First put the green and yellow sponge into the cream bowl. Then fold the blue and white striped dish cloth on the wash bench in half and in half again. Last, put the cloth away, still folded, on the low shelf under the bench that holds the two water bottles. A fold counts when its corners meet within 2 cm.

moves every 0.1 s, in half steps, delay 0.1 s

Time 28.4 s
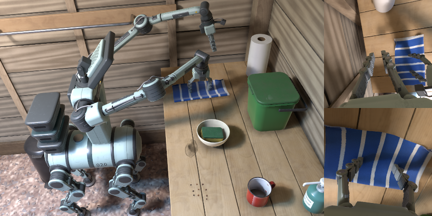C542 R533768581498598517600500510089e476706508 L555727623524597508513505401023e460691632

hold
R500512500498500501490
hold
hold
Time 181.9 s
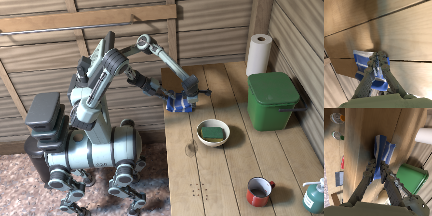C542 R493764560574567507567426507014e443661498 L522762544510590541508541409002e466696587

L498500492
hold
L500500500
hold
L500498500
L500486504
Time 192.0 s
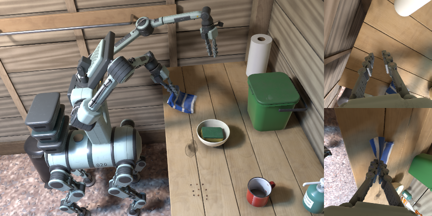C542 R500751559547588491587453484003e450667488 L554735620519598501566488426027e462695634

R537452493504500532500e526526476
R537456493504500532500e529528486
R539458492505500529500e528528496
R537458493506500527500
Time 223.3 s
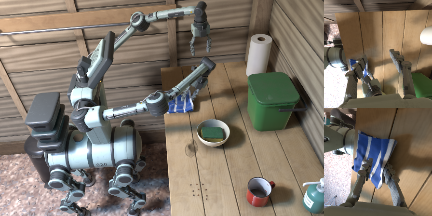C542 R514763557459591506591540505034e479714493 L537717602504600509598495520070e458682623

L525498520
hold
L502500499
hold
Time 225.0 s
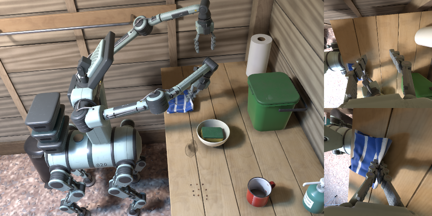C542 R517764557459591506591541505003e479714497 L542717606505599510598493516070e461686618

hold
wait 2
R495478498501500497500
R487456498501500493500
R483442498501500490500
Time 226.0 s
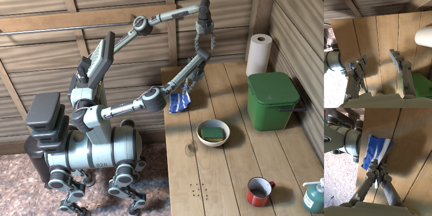C542 R511747556469595506595530505003e475702487 L542717606505599510598494516070e461686618

R458436494500502484500
R454440491500502484500
R451444491502504483500e468454459
R457454489501506486500
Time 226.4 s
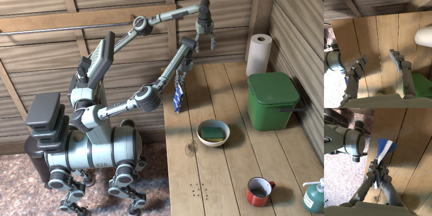C542 R502735555481598507598519504003e470694480 L542717606505599509598494516070e461686618

R467468491500506488500
R481484495501502493500
hold
hold
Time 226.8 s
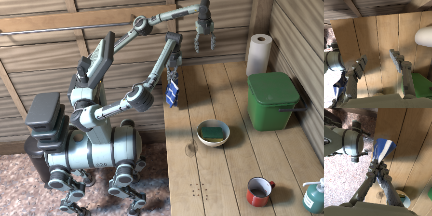C542 R495727553491599509600509501003e465688473 L542717606505599510598493517070e461686619

hold
hold
hold
hold
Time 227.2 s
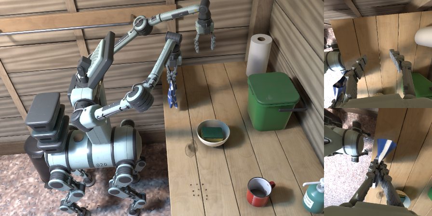C542 R495727553491599509600509501003e465688473 L542717606505599510598493516070e461686619

hold
hold
hold
hold
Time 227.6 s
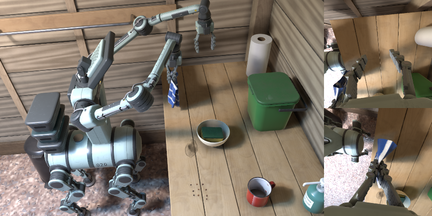C542 R495727553491599509600509501003e465688473 L542717606505599510598493516070e461686619

hold
hold
hold
hold
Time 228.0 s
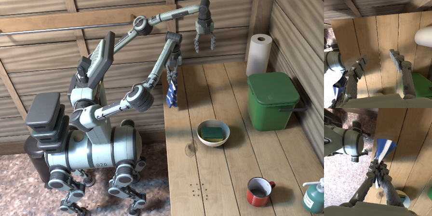C542 R495727553491599509600509501003e465688473 L542717606505599510598493516070e461686619

hold
hold
hold
hold
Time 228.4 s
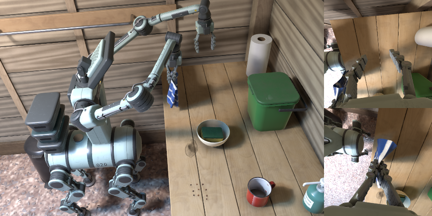C542 R495727553491599509600509501003e465688473 L542717606505599510598493516070e461686619

hold
hold
hold
hold
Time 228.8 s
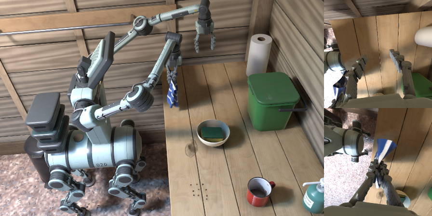C542 R495727553491599509600509501003e465688473 L542717606505599510598493516070e461686619

hold
hold
hold
hold
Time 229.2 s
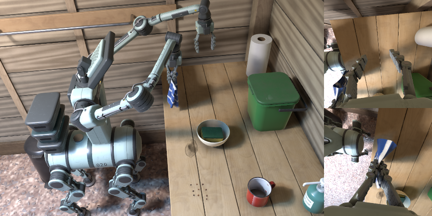C542 R495727553491599509600509501003e465688473 L542717606505599510598493516070e461686619

hold
hold
hold
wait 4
R496500497
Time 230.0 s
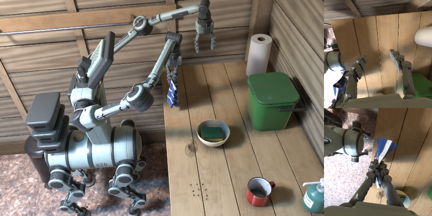C542 R495727553491599509600509501003e465688473 L542717606505599510598493516070e461686619

R486500492
R472498483
R458498473499498498500e491506464
R444498462499496498500e491516452
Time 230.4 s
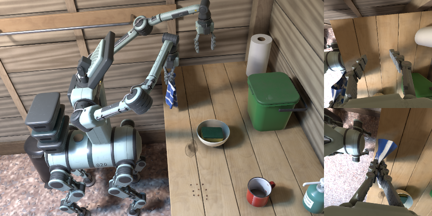C542 R490727550492599509600508501003e464688470 L542717606505599510598493516070e461686619

R431500451e487520443
R421502441498498501500e480522436
R413506432497498499500e476530429
R408512426497498499500e472536426
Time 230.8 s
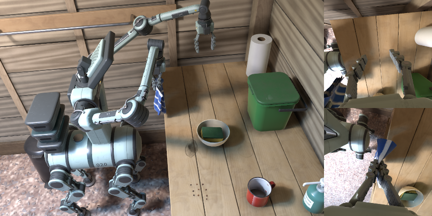C542 R474727539494599508600506504003e460692457 L542717606505599510598494517070e461686619

R406518422497500499500e467540425
R409526420498502501500e461544426
R416532423498504501500e458548429
R425536432498506501500e457544439
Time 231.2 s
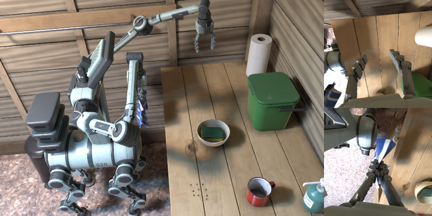C542 R452733520497600508600503502003e450703436 L542717606505599510598494517070e461686619

R438534443498506501500e458538450
R452530456498504501500e465532462
R466524468498504501500e475524475
R481514483
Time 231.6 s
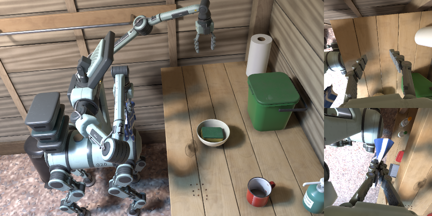C542 R440740509498600507600502498003e441711426 L542717606505599510598493516070e461686619

R493506492
hold
R500500500
hold
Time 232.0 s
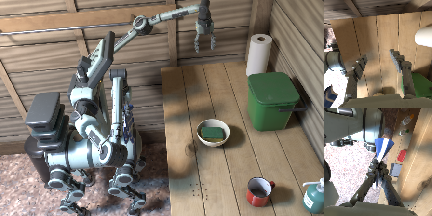C542 R440741508497600507600503498003e440712425 L542717606505599510598493516070e461686619

hold
hold
hold
R504502503
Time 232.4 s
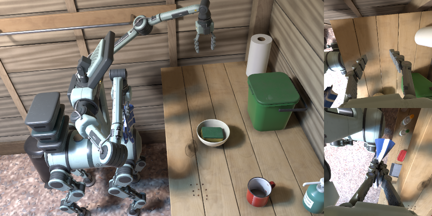C542 R440741509497600507600503498003e440712425 L542717606505599510598493516070e461686619

R511508503
R516516505
R523522508e517520506
R528526509501500497500e521526509
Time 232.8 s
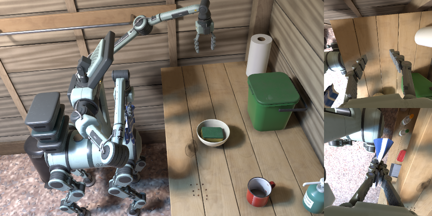C542 R442743509497600507600503498003e441713426 L542717606505599510598493517070e461686619

R533532509e520530507
R535540510501498497500e520534507
R539548512503498496500e519540510
R540554514e518544508
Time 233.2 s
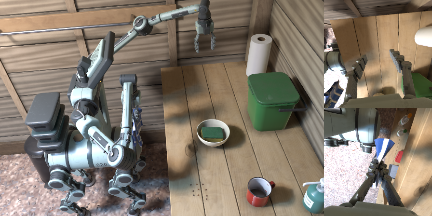C542 R450752512498600507600502499003e446720428 L542717606505599510598493516070e461686619

R540560514502500495500e519552510
R540566514e518560508
R537570513503498496500e511562508 Le498500501
R535574513503498496500e505568504
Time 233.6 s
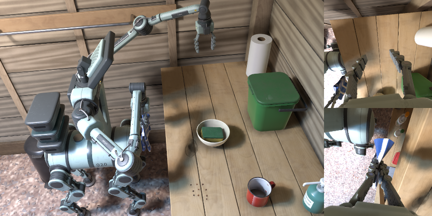C542 R459766515499600508600501499003e451731430 L542717606505599510598493516070e461686619

R530580513502500495500e502570508
R525584511502500495500e495570507
R519584510502498495500e488572502
R514584508502498495500e482574505
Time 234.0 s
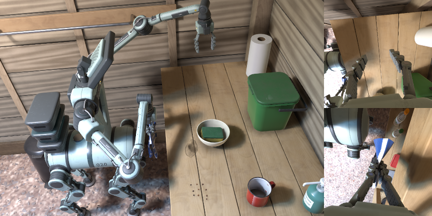C542 R465784518502600510600498500003e451747432 L542717606505599510598493516070e461686619

R508584507503500496500e475568500
R503580505503500496500e469564499
R499576503502498495500e466564501
R495572503e463558500
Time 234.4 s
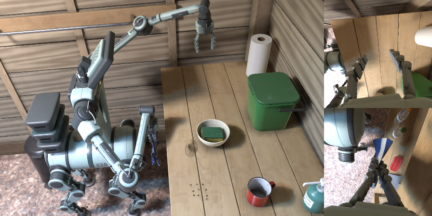C542 R467805519504599511600496501003e444766432 L542717606505599510598493517070e461686619

R489568501503498496500e459552500
R487562501e460546497
R486556499501500497500e462540498
R484550500501500497500e462534498
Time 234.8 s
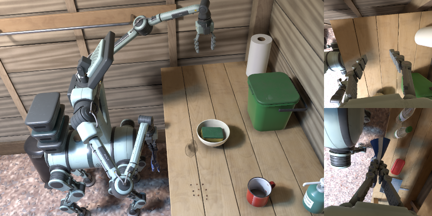C542 R464818519506599512600494502003e438774432 L542717606505599510598493517070e461686619

R484544500501498497500e466526496
R486536499e470522496
R487528498e475518496
R490522499501500497500e478512498
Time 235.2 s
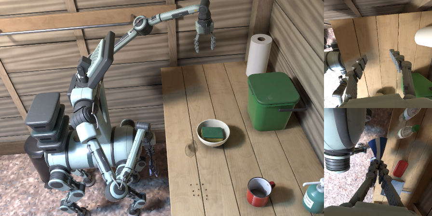C542 R461828519507599513600493503003e429782432 L542717606505599510598493516070e461686619

R492516498e483508498
R495510498e490506499
hold
hold
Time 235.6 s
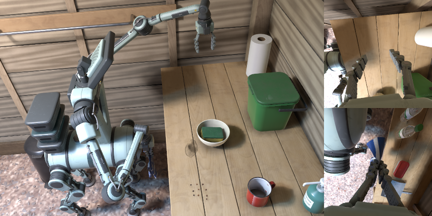C542 R460830519508599513600492503003e427783432 L542717606505599510598493517070e461686619

hold
hold
hold
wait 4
R500504500 L500504500
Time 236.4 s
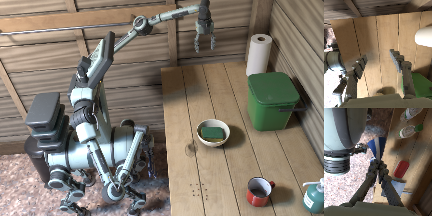C542 R460830519508599513600492503003e427783432 L542717606505599510598493516070e461686619

R500514500e500514500 L500514500e498512501
R500528500e500530500 L500528500e499528498
R500542500e500540500 L500542500e498538501
R500550500e497542499 L500550500e498540508
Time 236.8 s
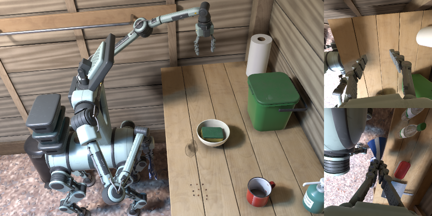C542 R460835519508599513600492503003e426786432 L542722606505599510598493516070e461689619

R500548500e497542499 L500548500e499542507
R500540500e499540498 L500542500e501540502
R500536500e500540500 L500538500e500540500
R500538500e500538500 L500538500e500538500
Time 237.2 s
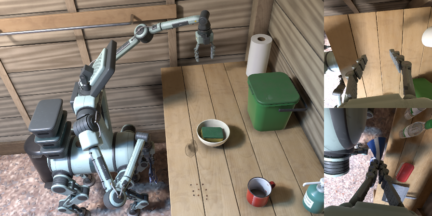C542 R460845519508599513600492503003e426796432 L542732606505599510598493517070e461698620

R500540500e500538500 L500540500e500538500
R502536499e500538500 L500536500e499538498
R500536500e500538500 L500536500e500538500
R500532500e502536499 L500532500e501536497
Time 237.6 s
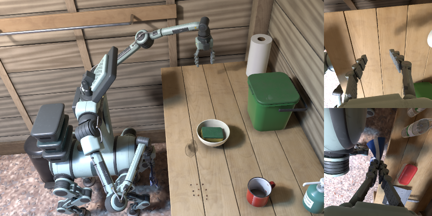C542 R460854519508599513600492503003e426804432 L542741606505599510598493517070e461707620

R500522500e504532500 L500522500e501534490
hold
hold
hold
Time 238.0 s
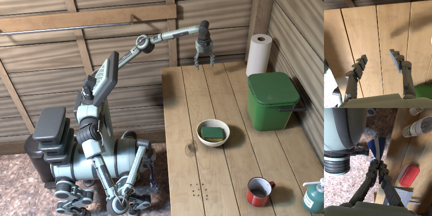C542 R460857519508599513600492503003e427811432 L542745606505599510598493516070e461713619

hold
hold
hold
L500500500
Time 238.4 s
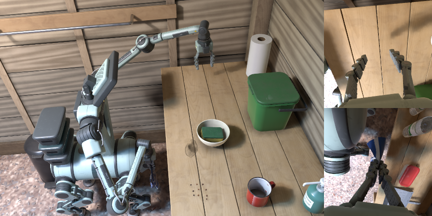C542 R460857519508599513600492503003e427810432 L542745606505599510598493517070e461713619

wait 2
R501504502
R510520513499498503500
R518540524497496506500
R526554534496498509500
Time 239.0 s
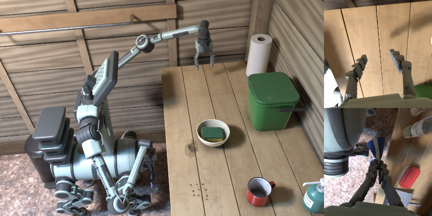C542 R461861521506599513600494504003e427812433 L542745606505599510598493517070e461713619

R528562537496498509500
R528564533496498509500
R524564526498498508500
R518562520499498507500
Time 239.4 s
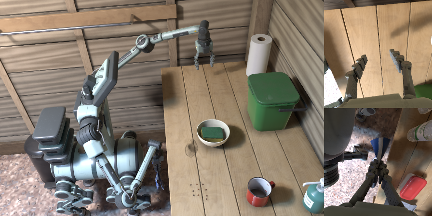C542 R468877529496600509600503506003e434821447 L542745606505599510598493516070e461713619

R515560515501500506500
R515558510502500508500
R514556508502500508500
R522546506503500505500
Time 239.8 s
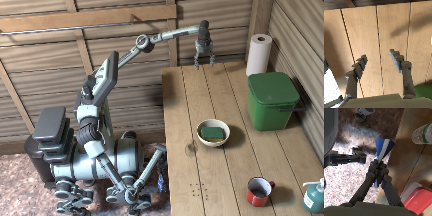C542 R471888531490599509599509507003e435823451 L542745606505599510598493516070e461713619

R531534503503500505500
R539522504501500506500
R542516502501500506500
R543514503500500504500
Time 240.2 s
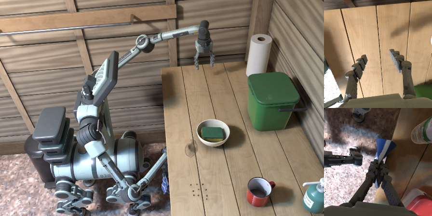C542 R478896532485598511599515507003e438825456 L542745606505599510598493517070e461713619

R542514502500500504500
R542514502500500504500
R542514502501502506500e520502532
R545514502500502504500
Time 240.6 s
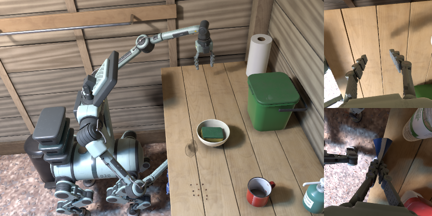C542 R488899533480597511598519507003e444824462 L542745606505599510598493516070e461713619

R543516503502500503500
R542516502502500503500
R542514502502500503500
R542512502501500502500
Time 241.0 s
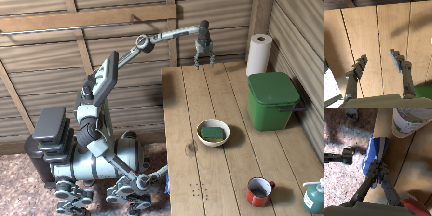C542 R497903533476596512597523506003e449824470 L542745606505599510598493516070e461713619

R542512502498500501500
R540512503497500499500
R540510503
R540508503498500497500
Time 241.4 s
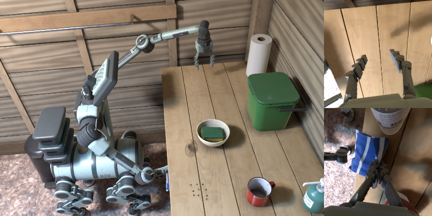C542 R507905534475596512597525506003e455821479 L542745606505599510598493516070e461713619

R540508503495498496500
R539510504
R536508503
R521504500
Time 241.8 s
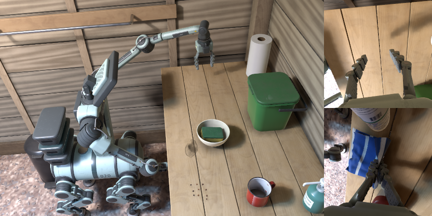C542 R516908534476597510597524507003e461817491 L542745606505599510598493516070e461713619

R507500501
R500500500499500498500
hold
hold
